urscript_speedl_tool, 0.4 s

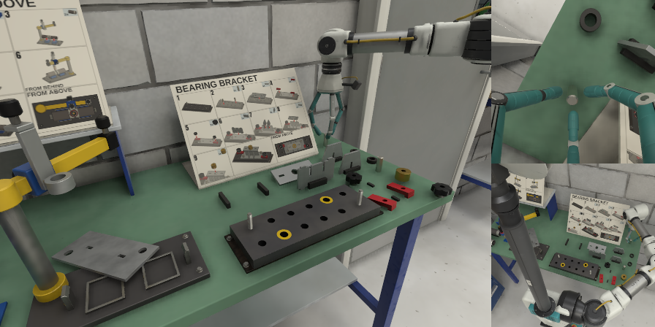R 262 356 894, 0 100 0, -88 0 -47, 33, tips 0 -23 200, 20 12 199, -20 12 199. Base. Camera 1225, -3 46 89, 100 6 0

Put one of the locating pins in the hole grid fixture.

speedl(in_tool([-0.001, 0.001, 0.006, 0.00, 0.00, 0.00]), a=5)
rq_move(206)
set_thumb([0.000, 0.000, 0.000])
set_index([0.000, 0.000, 0.000])
set_middle([0.000, 0.000, 0.000])
set_base([0.000, 0.000, 0.000])
